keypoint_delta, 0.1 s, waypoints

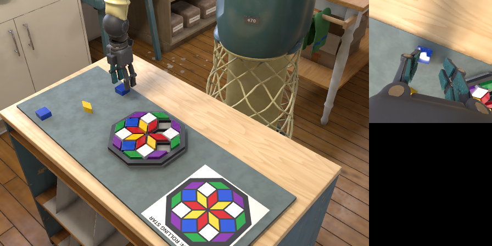R -233 912 1275, 1 100 -1, 75 -1 -66, 55. Base. Camera 987, -1 66 75, 100 1 0

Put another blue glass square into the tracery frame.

R487505516499500501499501502 B500500500
